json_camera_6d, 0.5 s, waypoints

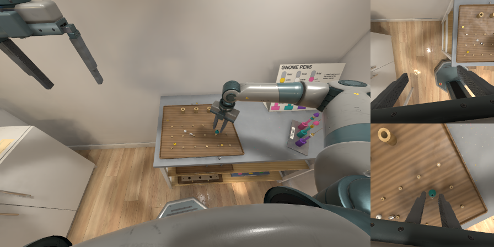R 191 28 716, 0 62 79, 80 47 -37, 33. L -327 -124 362, 0 62 79, 98 -14 11, 128. Base. Camera 1457, 0 -62 -79
{"right": {"position": [0.191, 0.028, 0.716], "rotation": [0.594, -0.633, 0.497, 0.805, 0.466, -0.368], "gripper": 0.033}, "left": {"position": [-0.327, -0.124, 0.362], "rotation": [-0.180, -0.773, 0.608, 0.984, -0.141, 0.112], "gripper": 0.128}, "base": [0.000, 0.000, 0.000]}

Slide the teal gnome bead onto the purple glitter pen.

{"right": {"position": [0.193, 0.048, 0.744], "rotation": [0.594, -0.633, 0.497, 0.805, 0.467, -0.367], "gripper": 0.033}, "left": {"position": [-0.327, -0.124, 0.361], "rotation": [-0.180, -0.773, 0.608, 0.984, -0.141, 0.112], "gripper": 0.128}, "base": [0.000, 0.000, 0.000]}
